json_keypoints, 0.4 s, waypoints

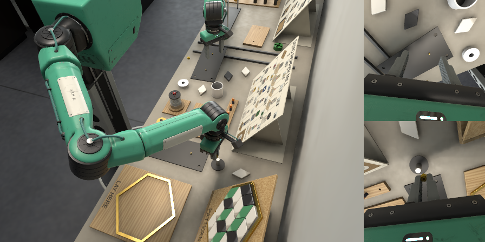R 578 -245 89, 1 0 -100, -17 -99 0, 10. L 417 248 131, 0 0 -100, -64 -77 0, 61. Base. Camera 764 -790 975, -31 57 -77, 92 37 -10
{"right": {"points": [577.2, -244.5, 209.2, 581.0, -229.9, 89.2, 575.9, -259.6, 89.2]}, "left": {"points": [417.3, 248.3, 251.2, 391.3, 217.4, 131.2, 443.3, 279.3, 131.2]}, "base": [0.0, 0.0, 0.000]}

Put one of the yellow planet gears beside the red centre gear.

{"right": {"points": [490.0, -188.1, 220.7, 492.0, -178.5, 100.7, 488.6, -198.2, 100.7]}, "left": {"points": [417.5, 248.6, 251.1, 391.5, 217.8, 131.1, 443.6, 279.7, 131.2]}, "base": [0.0, -0.1, 0.000]}
